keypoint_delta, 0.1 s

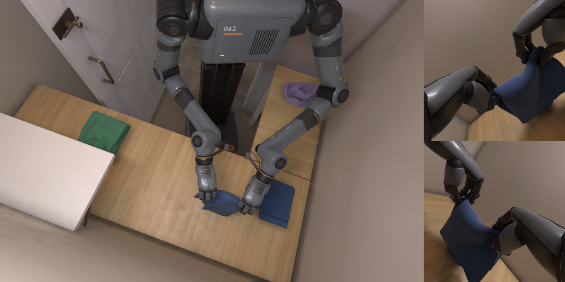R 64 897 99, 3 91 -42, 9 -42 -90, 4, tips 18 39 122, 25 60 125, 6 59 124, -13 55 121. L 191 895 60, -17 92 -34, 43 38 82, 1, tips 17 -44 121, 25 -62 125, 6 -61 124, -13 -55 121. Base. Camera 1887, 8 94 33, 100 -8 0

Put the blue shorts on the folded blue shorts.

R542496494501498493501502502t502519492i499485495m500494497r500500500 L541496494499497493503500501t503483493i499516494m500505498r500500500 B500500500
